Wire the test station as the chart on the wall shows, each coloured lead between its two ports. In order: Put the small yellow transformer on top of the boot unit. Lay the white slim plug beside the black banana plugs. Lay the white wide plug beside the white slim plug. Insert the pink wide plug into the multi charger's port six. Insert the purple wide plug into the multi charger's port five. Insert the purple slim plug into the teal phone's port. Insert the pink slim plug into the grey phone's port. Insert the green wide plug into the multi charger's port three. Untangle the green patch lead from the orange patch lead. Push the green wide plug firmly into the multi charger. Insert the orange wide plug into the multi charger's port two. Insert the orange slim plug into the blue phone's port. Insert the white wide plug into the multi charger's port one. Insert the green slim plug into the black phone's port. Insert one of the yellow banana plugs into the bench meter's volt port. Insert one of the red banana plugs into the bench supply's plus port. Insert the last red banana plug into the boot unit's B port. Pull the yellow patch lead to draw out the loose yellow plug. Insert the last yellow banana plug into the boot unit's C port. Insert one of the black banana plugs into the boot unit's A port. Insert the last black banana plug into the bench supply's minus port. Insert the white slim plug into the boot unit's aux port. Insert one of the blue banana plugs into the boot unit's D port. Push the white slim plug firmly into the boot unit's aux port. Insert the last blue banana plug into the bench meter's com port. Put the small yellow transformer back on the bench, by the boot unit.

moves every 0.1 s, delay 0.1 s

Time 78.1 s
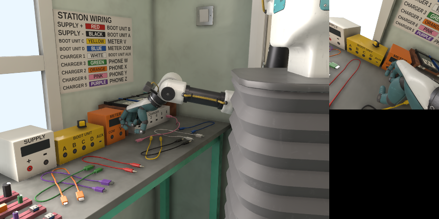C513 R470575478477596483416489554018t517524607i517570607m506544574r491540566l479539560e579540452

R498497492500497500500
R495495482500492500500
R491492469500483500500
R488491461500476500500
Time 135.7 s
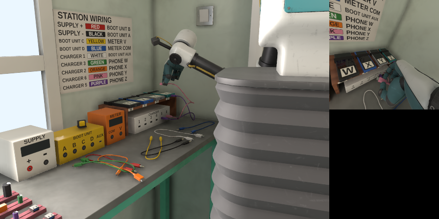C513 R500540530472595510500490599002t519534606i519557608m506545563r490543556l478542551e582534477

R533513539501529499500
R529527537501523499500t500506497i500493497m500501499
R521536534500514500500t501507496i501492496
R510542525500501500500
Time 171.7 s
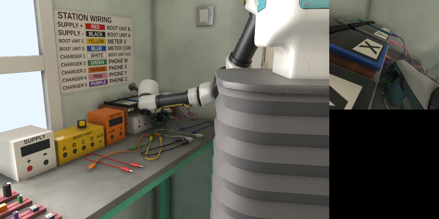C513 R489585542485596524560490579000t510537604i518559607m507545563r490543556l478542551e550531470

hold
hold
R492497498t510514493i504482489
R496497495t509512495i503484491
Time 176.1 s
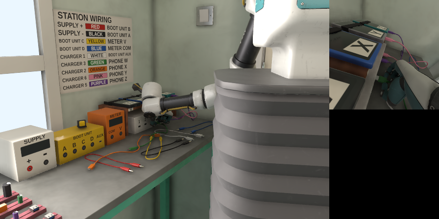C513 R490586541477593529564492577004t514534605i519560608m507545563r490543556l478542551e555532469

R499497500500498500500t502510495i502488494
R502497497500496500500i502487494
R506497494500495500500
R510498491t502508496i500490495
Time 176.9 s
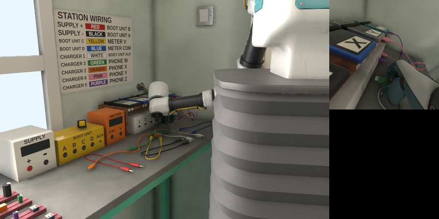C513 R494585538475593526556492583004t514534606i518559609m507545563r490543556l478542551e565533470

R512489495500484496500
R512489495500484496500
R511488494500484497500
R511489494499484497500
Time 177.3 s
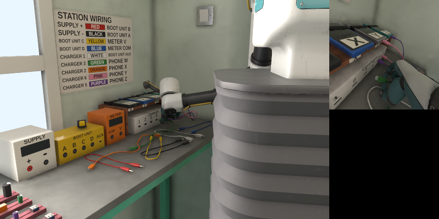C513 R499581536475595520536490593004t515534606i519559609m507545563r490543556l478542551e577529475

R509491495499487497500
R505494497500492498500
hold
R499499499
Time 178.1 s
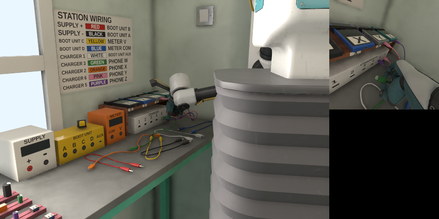C513 R502578535475596515519489598004t515534606i519559609m507545563r490543556l478542551e587524480

R492500502499507501500
R487502503498513503500
R485504504497518504500
R484504505497521504500
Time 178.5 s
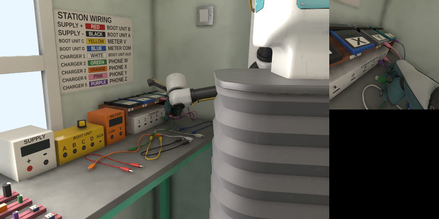C513 R500579536475595516527491596004t515534606i519559609m507545563r490543556l478542551e582526478

R484505505498522505500
R486508505498520505500
R488511505499517504500
R491511504499511502500
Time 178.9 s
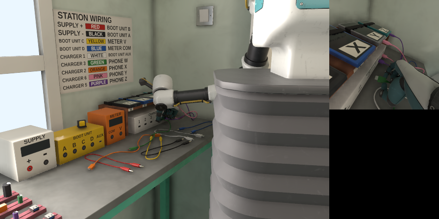C513 R494582538473594520553497585004t515534606i519559609m507545563r490543556l478542551e567531474

R494509502
R497505500
hold
hold
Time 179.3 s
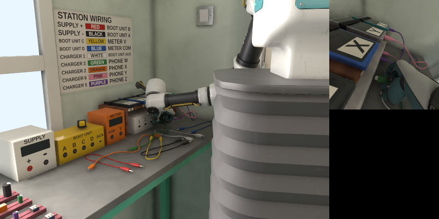C513 R491586539474594521561499579004t515534606i519559609m507545563r490543556l478542551e560532471

hold
hold
hold
hold
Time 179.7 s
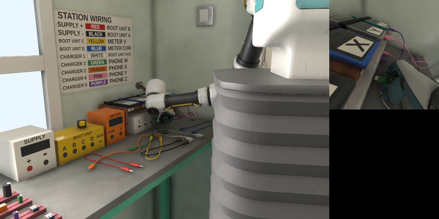C513 R491586539474594521561499579004t515534606i519559609m507545563r490543556l478542551e560532471

hold
hold
hold
hold
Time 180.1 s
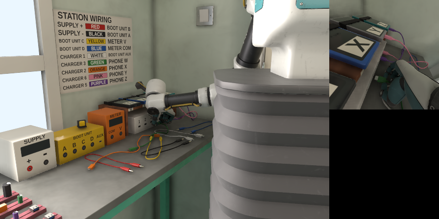C513 R491586539474594521561499579004t515534606i519559609m507545563r490543556l478542551e560532471

hold
hold
hold
R498498501502502500500
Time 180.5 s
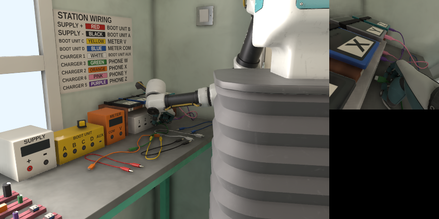C513 R491586539474594521561499579004t515534606i519559609m507545563r490543556l478542551e560532471

R497498502504503500500
R495498502504502500500
R495499502502501500500
R495498502501503500500
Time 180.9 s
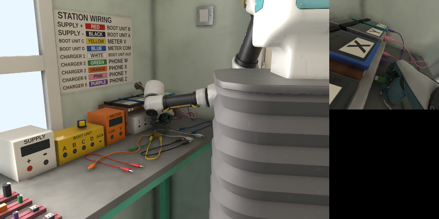C513 R490586540474593525563497578004t515534606i519559609m507545563r490543556l478542551e557532470

R496498502500505500500
R497497502500505500500
R498498501t501506497i501492496
Rt501507496i501491495
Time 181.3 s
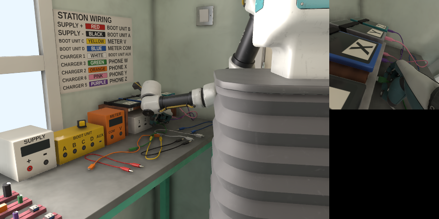C513 R489586541476593527567496574004t514534606i519560609m507545563r490543556l478542551e554532470

Rt502509496i501490495
Rt502510495i501489494
R498499500t504516491i503483490m500500501r500500501
R496499501500502500500t505521487i504479486
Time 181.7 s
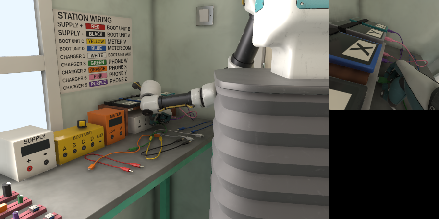C513 R489586541476593527567496574003t513534606i518559608m507545563r490543556l478542551e553532470

R495498501500503500500
R494498502500504500500t506521486i505478485m500500499r500500499
Rt506521487
hold
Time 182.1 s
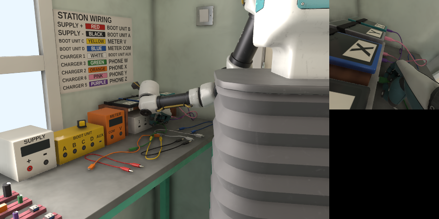C513 R489586541477593527570496571002t511535605i519559608m507545563r490543556l478542551e551531470

R495498502
hold
R495498502501500500500
hold
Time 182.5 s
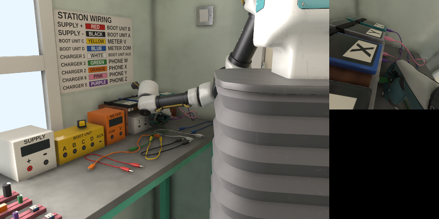C513 R489586541477593528571496571002t510535605i518559608m507545563r490543556l478542551e550531469

hold
R495497503497500502500
R494497504494500504500
R492497505
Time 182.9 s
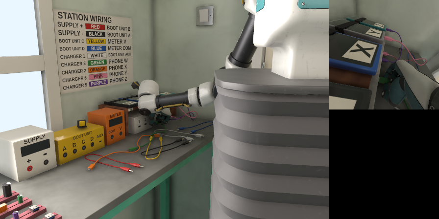C513 R489586542476594526571499570002t510535605i518559608m507545563r490543556l478542551e550531470

R491497505
R491497505
hold
hold
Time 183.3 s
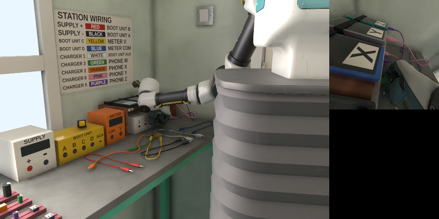C513 R488586543474594523571502570000t508538603i518559608m507545563r490543556l478542551e550530472

hold
R490498499500503501500
R488498498500506501500
R488498498500506501500t510517490i505478486
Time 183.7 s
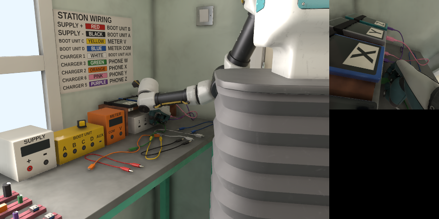C513 R488586543475594524573502568000t508538603i518559608m507545563r490543556l478542551e549530471

Rt507513493i503483490
R492498498t502505498i501493497
R494497498t499499500i500500499
R496498497t500496500i500502499
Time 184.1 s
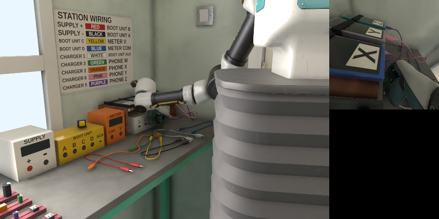C513 R486586542475594525576503565000t508538603i518561609m507545563r490543556l478542551e546529471

R499498496500497498500t500494500i500502499
R510498493502485491500t505492503i500502499m500499505r500500503l500498503
R520497490504475485500t510501504i500500499m500498512r500498510l501497509
R519496492504479488500t509502503
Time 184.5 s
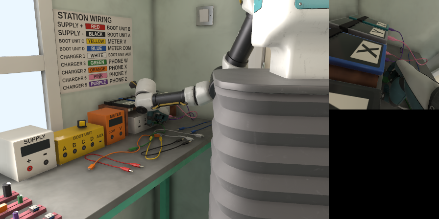C513 R488586541479595524568497574009t510531605i518565608m507544565r490542558l478541552e548530470

R509496496502490495500
R501498499501497499500t502503500
hold
hold
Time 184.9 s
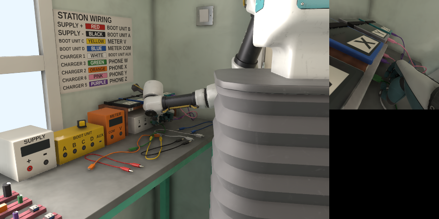C513 R492585540483596524556489582004t517535607i518564607m507543574r490541566l479539560e557532470

hold
R500498499t500501500
hold
Rt500499499i500498500
Rt501506495i501491496m500500498r500500498l500500498
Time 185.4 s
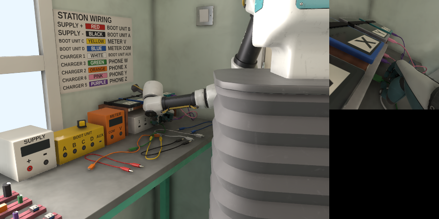C513 R492586540483596524556489582002t518537607i518564607m507543574r490541566l479539560e557532470

Rt500501500i500496501m500501500r500500501l501500500
Ri500497501l500500501
Ri500498502l500500501
Rt500500501i501496501
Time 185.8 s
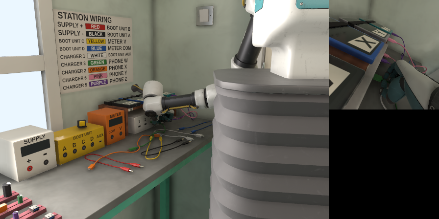C513 R491586540483596524556489582000t518538606i518559607m507544574r490541566l479539559e557532470

Rt500502500i501495500
Rt500504500i499500500
Rt500500499i500499499
Rt501509494i502490494m500500498r500500498l500500498
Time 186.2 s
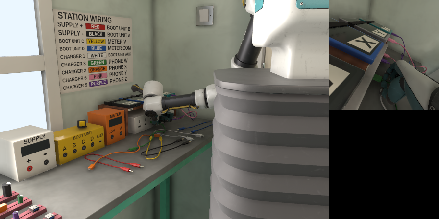C513 R492586540483596524556489582000t518539607i519556608m507544574r490541566l479539560e557532470

Rt502516489i504482489m500500497r500500497
Rt503519487i504481487m500500497l501500497
R499498499t503520486i504481486m500500497r500500497
R498498500t503519487i504482487m500500497r500500497l501501497
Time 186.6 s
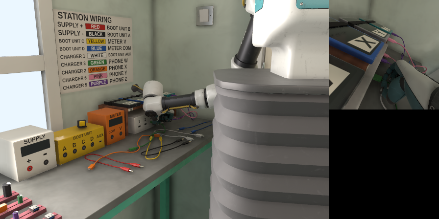C513 R491586540483596524556489582000t518540606i519554607m507544572r490541564l479539558e557532470

R496498501500502500500m500500497r500500497
R493498503500503500500m500500497r500500497l500500498
R490497504500504501500t504521485i505480485m500500497r500500497l500500498
R488496505500503501500m500500497l500500498
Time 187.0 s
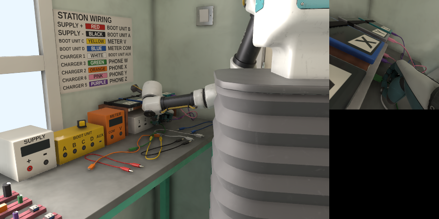C513 R491586540484596524558489581000t517540606i519554607m507544568r490541560l479540555e555532469

R488495505m500500497r500501497l500501498
Rm500500497
R490496505501500501500
Rm500501499r499501499l500501499
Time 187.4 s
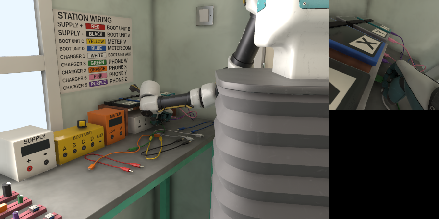C513 R491586540485596524560490579000t515540606i519554608m507544564r490541557l479541552e552532469

hold
hold
R489494506
R488493507
R488493507
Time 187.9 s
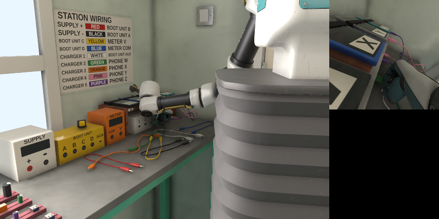C513 R491586540485596524561489579000t515540606i519554608m507545563r490542556l478542551e551531469

hold
hold
R494494503t506519487i504482487r500501500
R499493499t505508496i502493494m500499505r500500502l500499501
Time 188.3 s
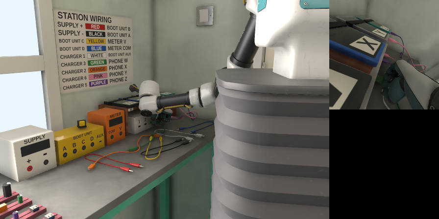C513 R490586540485596524561489579000t514540606i519554608m507545563r490542556l478542551e551531469

R501494498t503494500i499506499m499498508r500498507l501498506
R500494498t503489502i498511500m499500506r500498505l501498505
R500490498t503487502i498512500m500500506l500499503
R502486496500499500500t502492502i499506501m500500502r500500502l500500502
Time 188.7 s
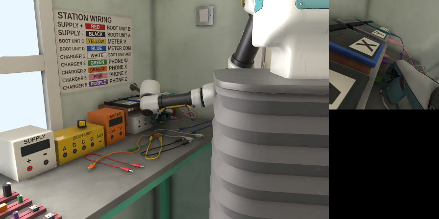C513 R490585540484596525560490579000t517536606i518559607m506544570r490540562l479539556e554532470

R506482489500496500500t501498499i500501500m500500502
R508481481500491499500t499502499i500498500m500500502r500500502
R507480473500483499500t499502499r500500502l500500502
R503478468500476500500r500500502
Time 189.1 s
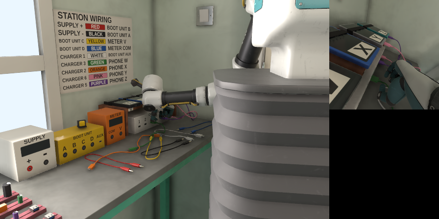C513 R492579537483596524556489582011t518529607i518565608m506544573r490540564l478539558e560532470

R498480466500471500500r500500502
R493483467500469500500l501500501
R489487468500469500500
R487490467500469500500
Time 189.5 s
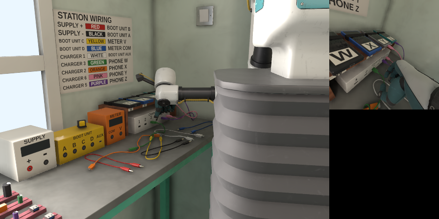C513 R492572524476596517523489597009t517530606i518564608m506544574r490540566l478539559e576532470

R484493462500469500500
R482496456499470500500
R479501451499475501500
R477506449500479501500
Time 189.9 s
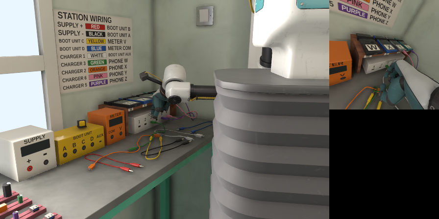C513 R487569509472596506482489598009t517530606i518564608m506544574r490540566l479539560e584532467

R476513449500479500500
R477519452500477500500
R482524462499477500500
R487524472499478500500
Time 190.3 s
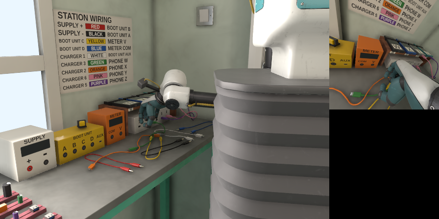C513 R478574489471596497454489588009t517530606i518564608m506544574r490540566l479539560e582539450

R493519483500482500500
R496512490500488501500
R498505495500494501500
R499501498
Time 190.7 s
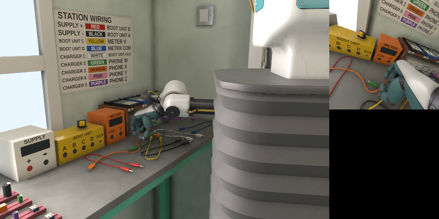C513 R475582481473596490435489575009t517530606i518564608m506544574r490540566l479539560e582539446

hold
hold
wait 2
R499500499
hold
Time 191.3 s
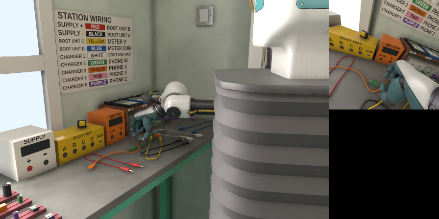C513 R475582481472596490433489574009t517530606i518564608m506544574r490540566l479539560e582539446

R499500499
hold
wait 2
R497504497499500499500
R493510494
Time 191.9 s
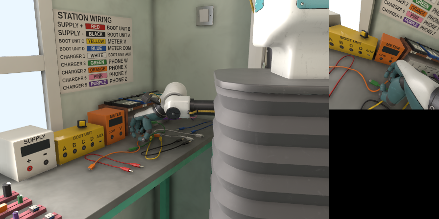C513 R475583481472596490433489574009t517530606i518564608m506544574r490540566l479539560e582539446

R491514492
R491514492500499500500
R494514494
R498514497
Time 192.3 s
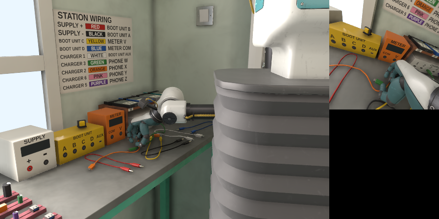C513 R472587478473596488433490573009t517530606i518564608m506544574r490540566l479539560e579540443

R499510499
R499506500
R499505499
Rt500504501i501495500
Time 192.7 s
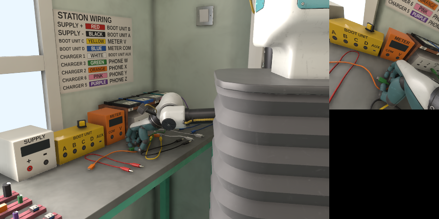C513 R472591478473596488432490573009t517530605i518564608m506544574r490540566l479539560e578540442

hold
Ri500495500
Ri500495500
Rt500502501i500498500
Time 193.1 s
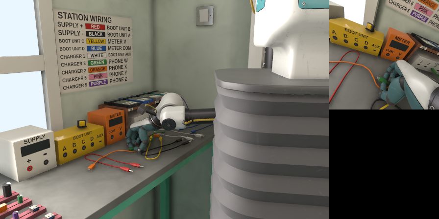C513 R471591477473596488432490573004t518533605i518559608m506544574r490540566l479539560e577540442

Rt500500501i501498499
Rt500503499i501495497m500500498r500500498l500500498
Rt500505499i501493497m500500497r500500497
Rm500500497l501500497
